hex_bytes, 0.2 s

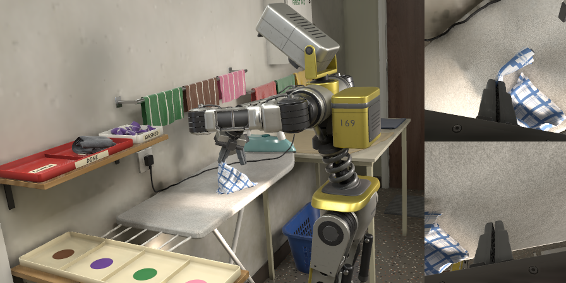R 72 573 1944, 16 98 -11, 54 1 84, 2. L -17 517 1809, -42 87 27, 90 36 25, 2. Base. Camera 1513, -2 24 97, 99 10 0

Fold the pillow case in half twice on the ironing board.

800800800800800800F1778A8568517FF802895FF0800800800
